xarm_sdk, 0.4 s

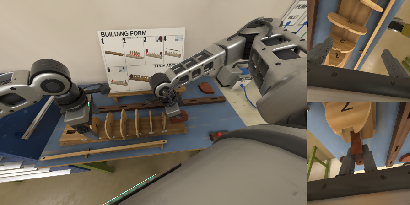R 292 -241 97, -14 -41 -90, 95 -32 0, 18. L 365 89 155, 0 0 -100, -99 13 0, 104. Base. Head -25 52. Camera 108 -32 504, 56 -26 -78, -43 -91 0
right.set_servo_cartesian([291.5, -240.9, 97.0, 179.8, 25.7, 71.0])
right.set_gripper_position(137)
left.set_servo_cartesian([365.1, 88.9, 155.1, -179.8, -0.2, -97.6])
left.set_gripper_position(805)
base.move(0.0, 0.0, 0.0)
head.move(-25.2, 51.5)

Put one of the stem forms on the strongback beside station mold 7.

right.set_servo_cartesian([291.7, -240.6, 88.4, 179.9, 26.0, 71.0])
right.set_gripper_position(0)
left.set_servo_cartesian([365.1, 88.8, 155.2, -179.8, -0.2, -97.6])
base.move(-0.2, 0.0, 0.0)
